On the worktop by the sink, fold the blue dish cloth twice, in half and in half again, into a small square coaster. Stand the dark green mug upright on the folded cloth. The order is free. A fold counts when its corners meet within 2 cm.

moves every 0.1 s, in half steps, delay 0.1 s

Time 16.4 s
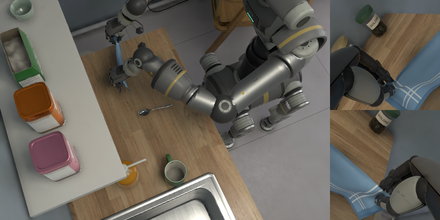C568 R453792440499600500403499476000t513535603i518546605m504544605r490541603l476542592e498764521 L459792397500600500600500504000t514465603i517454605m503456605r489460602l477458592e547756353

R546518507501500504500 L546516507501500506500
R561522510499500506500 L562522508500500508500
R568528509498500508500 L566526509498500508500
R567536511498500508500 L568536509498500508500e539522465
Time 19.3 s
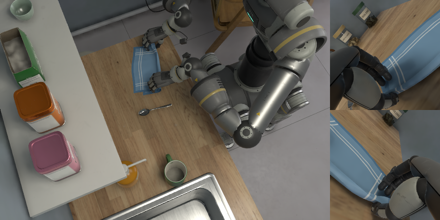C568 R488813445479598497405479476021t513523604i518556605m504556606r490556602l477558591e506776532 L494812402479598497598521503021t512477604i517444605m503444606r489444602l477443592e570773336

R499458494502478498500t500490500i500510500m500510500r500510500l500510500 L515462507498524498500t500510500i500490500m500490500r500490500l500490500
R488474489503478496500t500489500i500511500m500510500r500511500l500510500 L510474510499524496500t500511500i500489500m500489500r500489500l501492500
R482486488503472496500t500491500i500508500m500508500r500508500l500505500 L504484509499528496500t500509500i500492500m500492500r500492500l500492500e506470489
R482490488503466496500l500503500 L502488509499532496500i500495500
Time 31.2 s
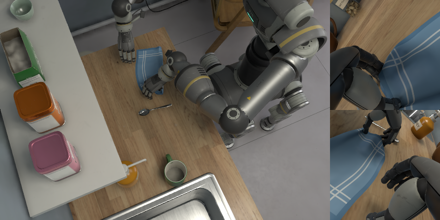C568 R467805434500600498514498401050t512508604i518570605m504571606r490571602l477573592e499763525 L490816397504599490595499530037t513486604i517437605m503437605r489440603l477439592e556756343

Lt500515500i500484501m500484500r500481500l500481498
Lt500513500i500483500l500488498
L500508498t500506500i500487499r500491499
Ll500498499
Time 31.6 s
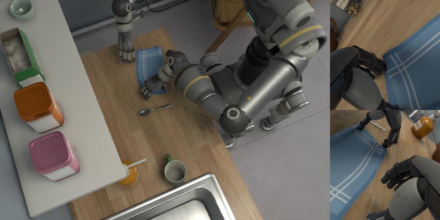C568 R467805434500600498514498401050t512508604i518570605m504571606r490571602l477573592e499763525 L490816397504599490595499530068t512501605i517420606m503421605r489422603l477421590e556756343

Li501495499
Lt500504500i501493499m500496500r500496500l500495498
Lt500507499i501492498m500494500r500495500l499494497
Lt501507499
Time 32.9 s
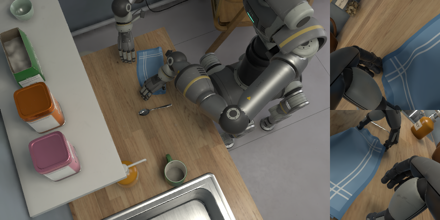C568 R467805434500600498514498401050t512508604i518570605m504571606r490571602l477573592e499763525 L490816397504599490595499530070t512499605i517415605m503419605r489419602l477420590e556756343

L500496500t501500500
L501482496r500502500l500501500
L502466492t500501500
L502458492t500507499i500498499m500495500r500494500l499495498
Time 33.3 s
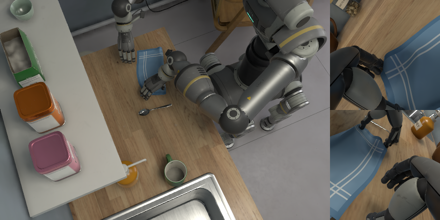C568 R467805434500600498514498401050t512508604i518570605m504571606r490571602l477573592e499763525 L490813396505599490595498530067t513498605i517416606m503421605r489422602l477421590e556754342

L501460494t500508499i500499499r500493500l499494498
L500478498i500498499
Li500496499
hold
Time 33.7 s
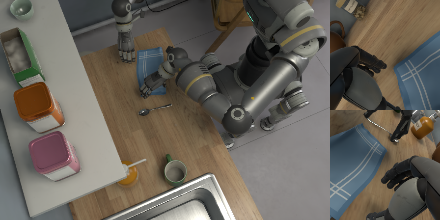C568 R467805434500600498514498401050t512508604i518570605m504571606r490571602l477573592e499763525 L490807395505599490595498530077t513506604i517418606m503416605r489415602l476416588e557751342

R500500500 L502498500500506500500t500497500i500498499m500503500r500502500l500502501
L506496501502520500500t500493500i500504500m500507500r500506500l500505502
L508494502502532498500t500490500i500508500m500510500r500509500l500508503
L509494504502536498500t500489500i500509500m500510500r500510500l500505502
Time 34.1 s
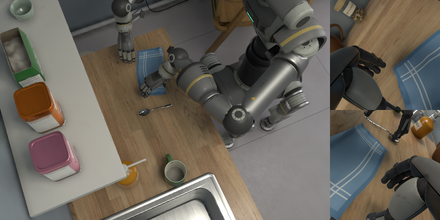C568 R467805434500600498514498401050t512508604i518570605m504571606r490571602l477573592e499763525 L491806395504599491598498520069t513501605i517418606m503421605r489419602l477421590e560751339

L509494504502538500500t500496500i500510500m500505500r500504500l500504501
L509494504502538500500t500496500i500504500m500503500r500505500
L509492504502536498500i500503500e521488484
L509494506504536499500t500496500i500499500e521488486
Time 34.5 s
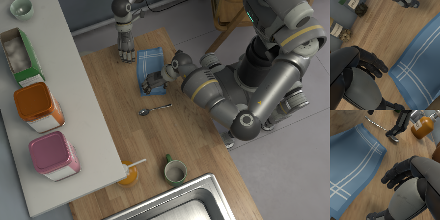C568 R467805434500600498514498401050t512508604i518570605m504571606r490571602l477573592e499763525 L493804396502600491600498493054t513494605i517427606m503428605r489427602l478429593e565750335

L509496506504538499500t499500500l499496499
L509496506502538498500t500501500l499497499
L509494508502536498500t500495500i500503500m500502500
L508496512502536498500t501488499i500506500m500504500
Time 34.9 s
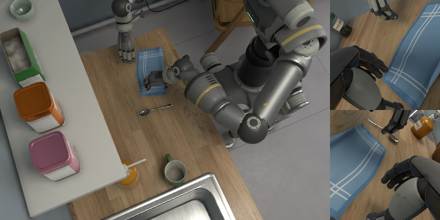C568 R467805434500600498514498401050t512508604i518570605m504571606r490571602l477573592e499763525 L495803398500600493594497465052t512493605i517427606m503429605r489429602l477429593e568748333

L508496512504538499500t500501500i500499500m501500500l499496499
L508498514504538499500t500504500i501500500m500499500l499498499
L507500516502536500500l500499499
L509500518502536500500i500501500l500499499e496496501
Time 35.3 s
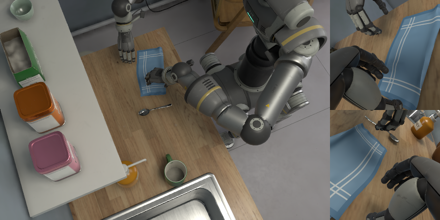C568 R467805434500600498514498401050t512508604i518570605m504571606r490571602l477573592e499763525 L497802401499600495581498441048t513490605i518429606m503430605r489429602l477429593e569749332

R505500497 L509500518502538498500t500501500
R516498489500502500500 L507500518502538498500l499497499
R524496482500504500500 L504502519502538498500
R529498479500506500500 L504502519502536498500
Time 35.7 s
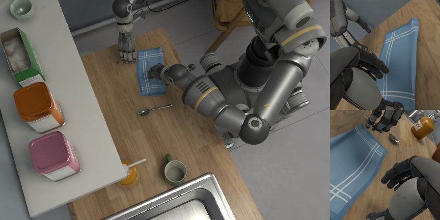C568 R469805432500600498513498401050t512508604i518570605m504571606r490571602l477573592e499763524 L498802405499600497561498421049t513491605i517430606m503430605r489429602l478430593e567749333

R527498477500506500500 L504504523502536498500
R525500474500504498500 L500506531502536498500
R522500472 L497508538502536498500
R518502471500502500500 L494508542504536501500e464514530
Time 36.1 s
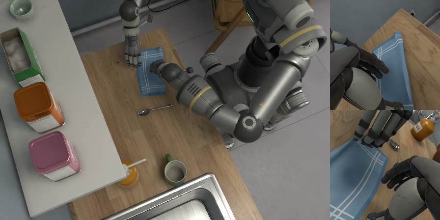C568 R475805427500600499509499400050t512508604i518570605m504571606r490571602l477573592e498764522 L499803410499600499538499407049t513491605i517430606m503430605r489429602l478430593e562753337

R514502468 L494508544502536500500
R512502468 L494508542502534500500
R509504473 L493508533502528498500
R505504487 L497506516
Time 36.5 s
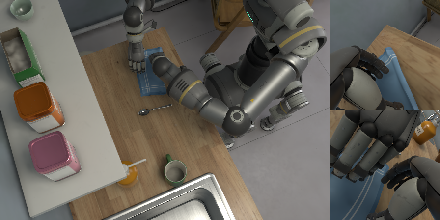C568 R478805420500600499509499400050t512508604i518570605m504571606r490571602l477573592e497765517 L497805420499600501513501401049t513491605i517430606m503430605r489429602l478430593e555757344

L499500506500504500500
hold
R500500500 L500500500
R498506500 L498508498
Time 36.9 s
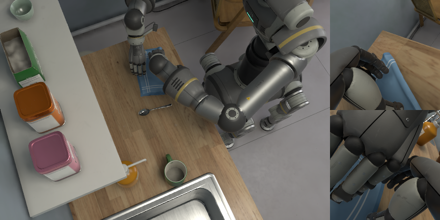C568 R478806419500600499509499400050t512508604i518570605m504571606r490571602l477573592e496765517 L497805421500600501509501400049t513491605i517430606m503430605r489429602l478430593e554757345

R498520500 L500522498
R500532500e502508498 L500532498
R500534500e502508498 L500534500
R500528500 L500530500
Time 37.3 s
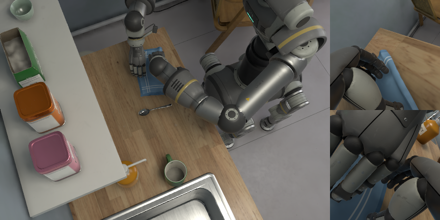C568 R478810419500600499509499400050t512508604i518570605m504571606r490571602l477573592e497766517 L497810421500600502509502400049t513491605i517430606m503430605r489429602l478430593e554760345

R502526500 L500526500
R500520500 L498520500
hold
hold
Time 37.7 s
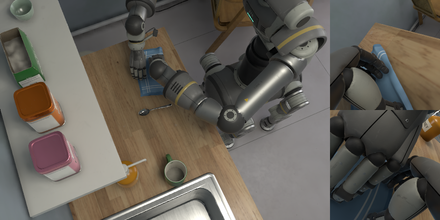C568 R478815419500600499509499400050t512508604i518570605m504571606r490571602l477573592e497768517 L497815421500600501509501400049t513491605i517430606m503430605r489429602l478430593e554762346

R500500500
hold
R500502500 L500502500
R500506500 L500506500
R500508500 L500508500
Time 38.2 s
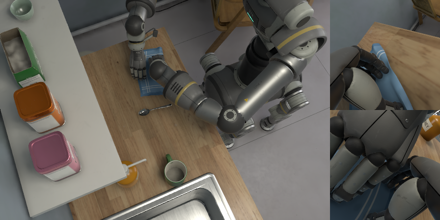C568 R478815419500600499509499400050t512508604i518570605m504571606r490571602l477573592e497768517 L497815421500600501509501400050t513492605i517430606m503430605r489429602l478430593e554762346

R500510500 L500510500
R500512500
R500512500500498498500
Rt501504500i500497500m500497500r500497500l500497500 Lt500497500i500502500m500503500r500503500
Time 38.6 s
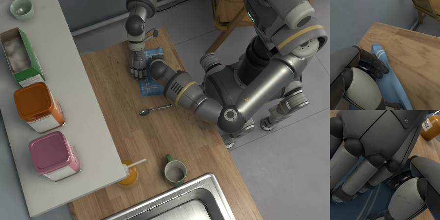C568 R478815419500600498509498400051t512507604i518570605m503570605r490571602l477573592e497768516 L497815421499600501509501400050t512492604i517430606m503430605r489429602l478430593e554762346

Rt500506500i500495500m500495500r500495500l500495500 Lt500495500i500504500m500505500r500505500l499499499
Ri500495500r500495500l500495500 Lr500505500l499499499
R500510502m500496500l500497500 L500508498t500495500i500504500m500504500r500504500l499499499
Rt500506500r500498500 Lt501495500i500504500l499498498
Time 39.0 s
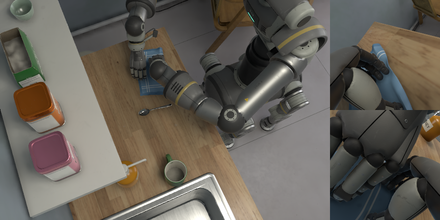C568 R478815419500600499509499400045t512508604i518566605m503566605r490566602l477568592e497768516 L497815421499600501509501400045t512491604i517432606m503434605r489434602l478432593e554763346

Lt501494500r500504500l499501498
Rt501506500i500497500r500496500l500496500 Lt501488499i500506499m500503500r500504500l499505498
Rt501511499i500494499m500497499r500494500l500494500 Lt502483497i500508498m500505499r500504500l500507499
Rt501517498i500491499m500496499 Lt501485498i500508499m500505499r500504500l500506500
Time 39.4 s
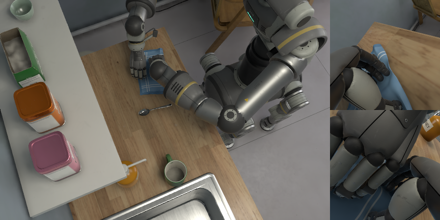C568 R478815419500600499509499400041t512511604i518564605m504564605r490563602l477565592e497769516 L497816421500600501509501400035t512484604i517437605m503437605r489438602l477435592e554763346

Rm500495500r500496500l500496500 L498506500t501493499m500504500r500505500l500505500
R500510500t501512498i500494499m500495500r500496500l500496500 Lt501494499i500505500m500504500r500505500l500505500
Rt501508499i500494499m500495500r500495500l500495500 L500508498t501494499i500506499m500505500r500505500l500505500
Rt500506499i500494499m500495500r500495500l500495500 L500508498t500494499i500506499r500504500l500504500
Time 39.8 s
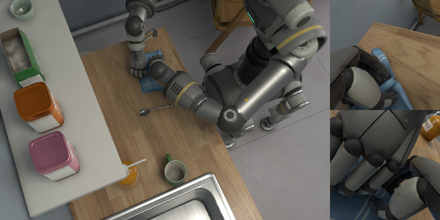C568 R478816419500600498509498400017t513527602i518555604m504558604r490557602l477559592e497769516 L497816421500600502509502400016t513472602i517444604m503443604r489444602l477442592e554763346

R500510502r500496500l500496500 Lm500503500r500504500l500504500
Rt500501500i500497500m500498500r500496500l500496500 L498508498t500501501i500501501r500503500l500503500
R500510502t500497501i500499501m500499501r500497500l500496500 Lt500504502m500501501r500503500l500503500
R500512502t500495502i500501501r500497500 L500510498t500505502i500499501
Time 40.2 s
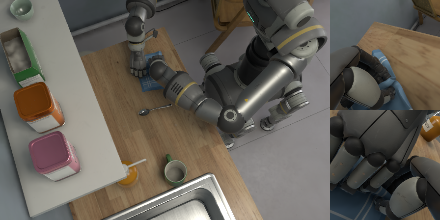C568 R478816419500600498509498400008t513531601i518550603m504553603r490552602l476553592e497769516 L497816421500600502509502400008t514468602i517448604m503447604r489448602l477447592e554763346

Ri500501501r500497500l500498500 Lr500503500l500503500
Rt500499501i500499501m500499501l500498500 Lt500499500i500501500m500501500
Rt500505499i500497500m500498500 Lt500495499i500504500m500503500
Rt500507498i500496499m500497500r500499500 Lt501492498i500505499
Rt500507498i500495499m500497500r500498500l501498500 L498510498i500505499m500503500r500501500l500501500
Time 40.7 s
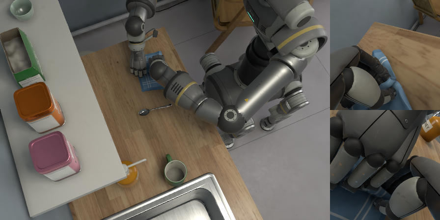C568 R478816419500600498509498400005t513532602i518548604m504550604r490548602l476550592e497769516 L497816421499600502509502400005t513468602i517451604m503450604r489452602l477450592e554763346

Lt501493498i500504499m500503500r500502500l500502500
Rt501505498m500498500r500498500l500498500 Li500505499
Rt501506498i500496499m500498500r500498500l500498500 Lr500502500l500502500
Ri500495499 Lt500493498m500503500r500502500l500502500
Rt500507498m500498500 Li500505499
Rr500499500l500499500 Li500506498r500502499l500502500
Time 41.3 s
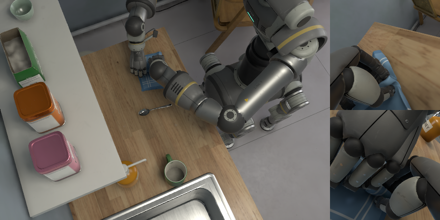C568 R478816419500600498509498400002t514533602i518547604m504548604r490545602l477546592e497769516 L497816421499600502509502400001t514465603i518452604m503452604r489455602l477454592e554763346

Rt500508498m500497500r500499500l500499500 Lt501492497m500503499
Ri499494498 Li500507498r500502500
Rr500499500l500499500
Rt501509497m500497499r500498500l500499500 Lm501503499
R497504504l500499500 L500502498l500501500
R497488506i500493498 L500484498
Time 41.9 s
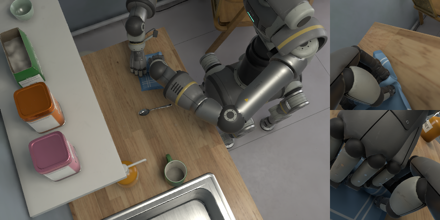C568 R478815419500600498510498400002t513533603i517547605m504547604r490543602l477545592e497769516 L497816421500600502509502400000t514466603i518452605m504453604r489456603l477455592e554763346

R498468508502502500500m500497499 L500464502t500491497m500503499
R498448510m500496499l500499500 L499448506
R499442514 L500444510m500503499
R497444516t500510497r500499500 L499444514m500504499r500502499
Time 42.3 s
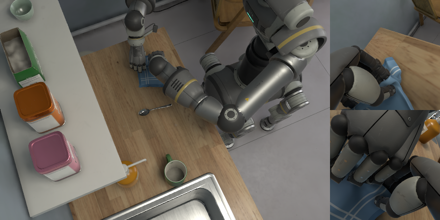C568 R478806421500600499509499400001t514533603i518547605m503547605r490542602l477544592e497765519 L497806422499600501509502400000t514466603i518452605m504453605r489456603l477455592e553758346

R498448520i499492498l500499500 L499448518498500498500t500490496i499507498l500501500e488466510
R498448522i499492497 L498448522e486464511
R498454520t501511496i499491497m500496499r500499500l500499500 L500454522i499508497e488472512
R497464516m500495499 L499464518e490480508
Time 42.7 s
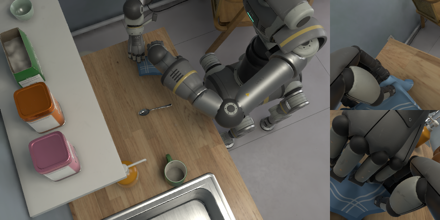C568 R478795426500600499509499400001t513533603i517547605m503547605r490541602l476543592e498760522 L496794426500600501509501400000t514466603i518452605m503454605r489457602l477456592e551751348

R498476510l500499500 L498476512
R499490506i500491497r500499500 L499490504
Rt501512496i500490497 L500498500
Rl501499500
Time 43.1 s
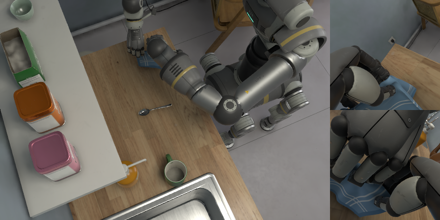C568 R477791427500600499509499400001t514533604i518546606m503546606r490540602l476542592e498759523 L496791428500600501509501400000t513466603i517452605m503454605r489457602l477456592e550749349

Rt501513495r500499500
Ri499490496m501495498l500499500
Rr500499500l500499500
hold
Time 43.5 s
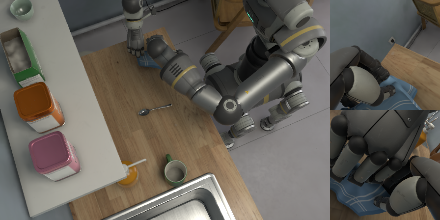C568 R477791427500600499509499400001t514532604i517546606m504545606r490539602l477541592e498759523 L496791428500600501509501400000t513466603i517452605m503454605r489457602l477456592e550749349

hold
hold
hold
hold
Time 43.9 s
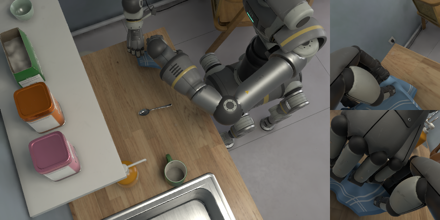C568 R477791427500600499509499400001t514532604i517546606m504545606r490539602l477541592e498759523 L496791428500600501509501400000t513466603i517452605m503454605r489457602l477456592e550750349

hold
hold
hold
hold
R502508478502500500500 L502510480502500500500
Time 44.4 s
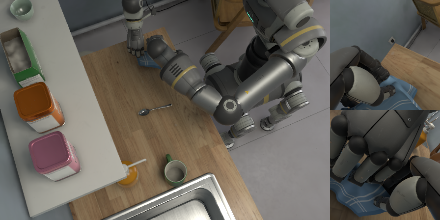C568 R477792427500600499509499400001t514532604i517546606m504545606r490539602l477541592e498759523 L496791428500600501509501400000t513466603i517452605m503454605r489457602l477456592e550750349

R505518456506500501500 L505518456
R506526436508500502500e481500439 L506526438502500500500
R505528432506500501500e482500433 L507530434504500501500
R505532432508500502500 L506534436
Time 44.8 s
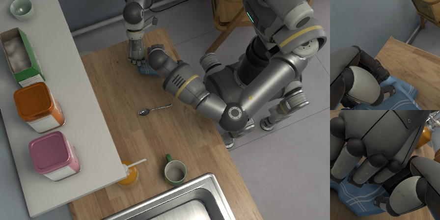C568 R478796415500600503509503400001t514532604i517546606m504545606r490539602l477541592e494759512 L497796417500600503509503400000t513466603i517452605m503454605r489457602l477456592e556754342

R507540434510500502500 L506540438502500500500
R506546436512500500500 L504546438504500501500
R505548442512500500500 L505548442e533524478
R504544446512500502500 L506544446502500500500e528518483
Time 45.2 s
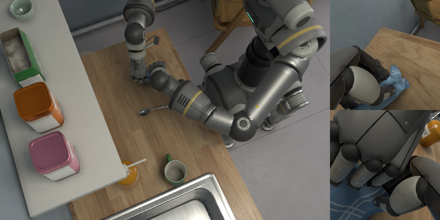C568 R480806402499599512509512401001t514532604i517546606m504545606r490539602l477541592e492762496 L498806403499600505509505401000t513466603i517452605m503454605r489457602l477456592e564760337

R506540450510500502500 L505540452502500500500e523518486
R505532456508500502500 L504532458e520516490
R503524464506500501500 L503524464e516512491
R500510480t500508497i500495498m500499499r500504500l499504500 L502512480t500495498i500504498m500501499r500498500l499497500e509506496
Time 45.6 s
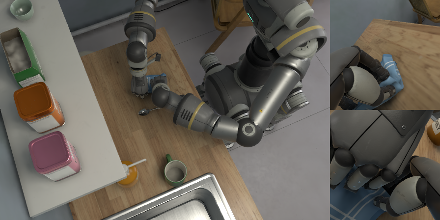C568 R481813392499598518509518402001t513532604i517546606m504545606r490539602l477541592e493763483 L499812394499600506509506401000t513466603i517452605m503454605r489457602l477456592e568763334

R501504494t500499499i500503499m500505499r499513501l499509501 L501504494t500504500i500497500m500495500r500492500l498492501e502502498
Rt499492501i500509500m500510500r500514500l499513500 L498500500500500500500t499510501i500493500m500491500r500488500l499489500e500498500
Rt499490501i500510500m500510500r501509499l500513500 Lt499512502i500492501m500491501r501490500
Rm500506500r501507499l501508499 L500500500t499508501l500494500
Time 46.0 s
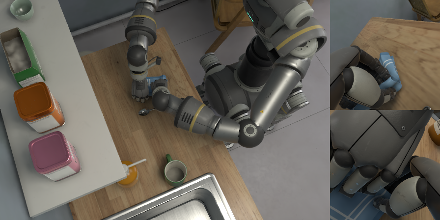C568 R481813392498598518509518402015t513526604i517553605m504554605r490552602l476553592e493764482 L499813393499600507509507401015t513474604i517446605m503446605r489446602l476446592e569763334

Rt500497500i500503500r500504500l501505500 Li500498500m500498500l501496500
Lr500499500
Rl500501500
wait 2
R499476494t500496500i500503500m500503500r500504500l500504500 L500476492t500504500i500496500m500496500r500496500l500496500
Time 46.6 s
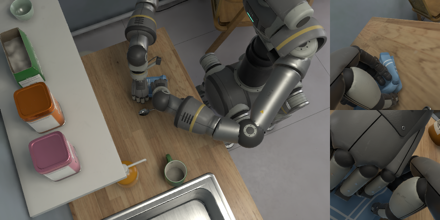C568 R481813392498598518509518402021t513523604i517556605m504556605r490556602l477558592e493764482 L499813393499600506509507401020t512477604i517445605m503444605r490444602l477442592e569763334

R500452490t500493500i500507500m500507500r500507500l500507500 L501452484500498498500t500507500i500492500m500493500r500492500l500492500
R498438508t500491500i500509500m500509500r500509500l500509500 L503438476502494498500t500510500i500490500m500490500r500490500l500490500
R499442538t500493500e491466535 L503436472500492500500t500511500i500489500m500489500r500489500l500492500
R493448568 L503426464500484500500t500512500i500489500m500489500r500489500l500489500
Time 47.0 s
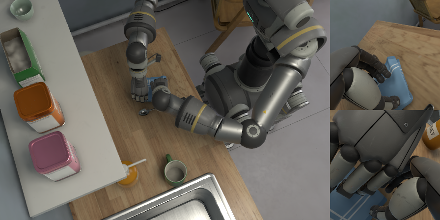C568 R481803393498598518509518402036t513516604i517564605m504564605r490564602l477566592e492758485 L500803389500600507512507401037t512485604i518436605m503436605r490435602l477433592e571758332

R491454586500502500500 L506422456500476498500t500512500i500489500m500489500r500489500l500490499e533458478
R493462590496514499500 L510436451500474498500t500512500i500489500m500489500r500489500l500490497e537462477
R495468589492528500500 L511456453498474500500t501511500i500489500m500489500r500489500l500492497
R495474591490534500500 L513476456498470500500t501511500i500490500m500489500r500491500l500493497
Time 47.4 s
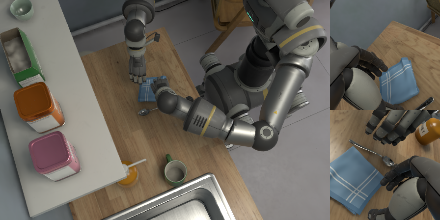C568 R479794411499599516501516401040t513513604i517566605m504566605r490566602l477567592e492755505 L501788380499600507528507404066t512500604i518421605m503421605r489421603l477421590e579751327

R492472592489534502500 L513482456500466500500t500509499i500493499m500491500r500492500
R494474595489534502500 L515488452500464498500t500505499i500495499r500494500l499494497
R494474595489534502500e541486604 L516494450498464498500
R494476595489534502500e546484597 L518498449498464498500
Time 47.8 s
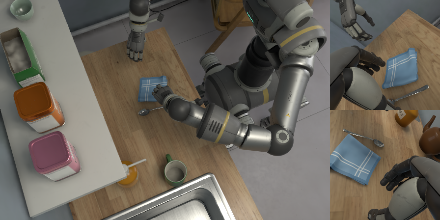C568 R478788430501600508476507403040t513513604i517566605m504566605r490566602l477567592e499753528 L504785370498600506551506414081t513510603i518411604m503411605r489411603l477413587e590749323

R495476589490532500500e550488589 L519496447500464500500
R496482571492524500500 L519498447500464500500
R497488548496516501500 L519498447498464498500
R497494524498510500500 L519500447498464498500
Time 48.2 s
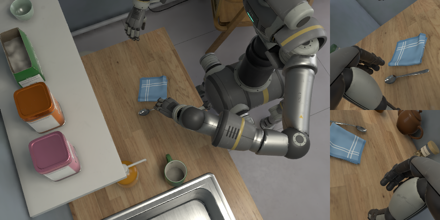C568 R477784447500600501456501410040t513513604i517566605m504566605r490566602l477567592e508751543 L508784359498600505572505431081t513510603i518410604m503411605r489410603l476412586e601748321

L519498447500464500500
L519498447500464498500
L517496446498464498500
L517496446498464500500e537490499
